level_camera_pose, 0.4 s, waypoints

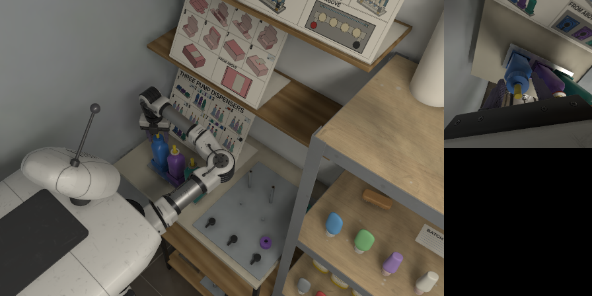R -259 1245 1060, 0 100 0, 100 0 -8, 54. Base. Camera 1423, 0 78 63, 100 1 0
R435811515500600500600500492054 B500500500

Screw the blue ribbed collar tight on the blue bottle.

R435811515500600500600500492040
